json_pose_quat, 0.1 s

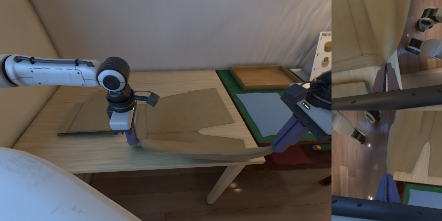R 482 -130 969, 0 -1 -100, 87 50 -1, 3. L 344 277 891, 0 0 -100, -87 -49 0, 5. Base. Head 29 45. Camera 142 39 1324, 62 34 -70, 48 -88 0
{"right": {"position": [0.482, -0.130, 0.969], "rotation": [0.000, -0.500, -0.866, 0.005], "gripper": 0.003}, "left": {"position": [0.344, 0.277, 0.891], "rotation": [0.001, 0.864, -0.503, 0.002], "gripper": 0.005}, "base": [0.000, 0.000, 0.000], "head": [0.498, 0.782]}

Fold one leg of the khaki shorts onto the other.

{"right": {"position": [0.501, -0.118, 0.989], "rotation": [-0.003, -0.496, -0.868, 0.001], "gripper": 0.006}, "left": {"position": [0.353, 0.284, 0.901], "rotation": [-0.003, 0.866, -0.499, 0.004], "gripper": 0.000}}
